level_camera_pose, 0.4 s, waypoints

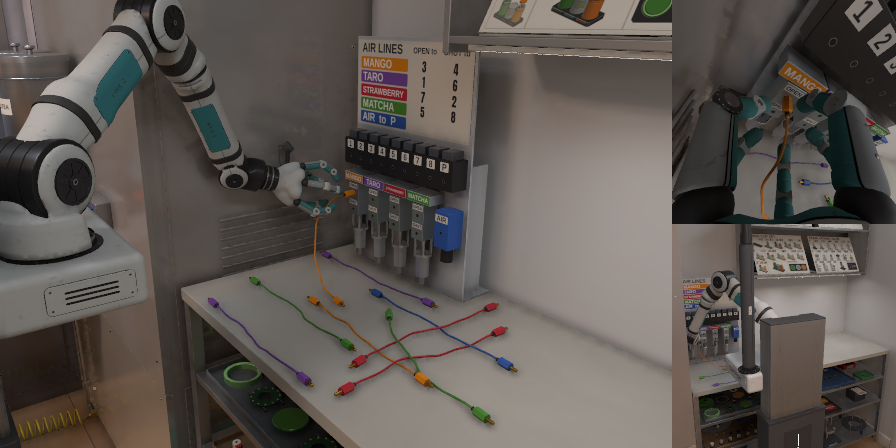R -15 401 1436, 88 32 36, 29 26 -92, 57, tips 0 -37 147, 35 -11 146, 21 29 147, -22 30 147, -34 -11 146. Base. Camera 594, 0 32 95, 100 0 0
R496600609588532536529526408057t500500500i500500500m500500500r500500500l500500500 B500500500

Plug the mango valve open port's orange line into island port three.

R470600590588531536528526408057i500500501
